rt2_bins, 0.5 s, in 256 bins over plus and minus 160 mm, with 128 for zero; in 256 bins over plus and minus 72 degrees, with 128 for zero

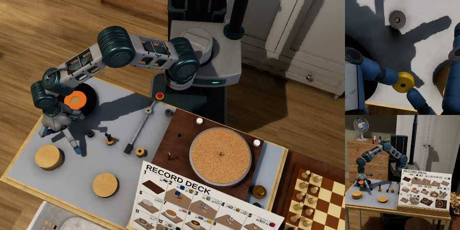R 411 -483 807, 0 0 -100, 63 -78 0, 26, tips 0 -22 127, 116 0 145, 0 23 128, -115 0 146. Base. Camera 950 -46 2053, -45 -2 -89, -7 100 1

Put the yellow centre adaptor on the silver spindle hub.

0 138 192 153 128 128 128 220 128 128 128 125 128 130 128 128 128 124 128 125 128 128 128
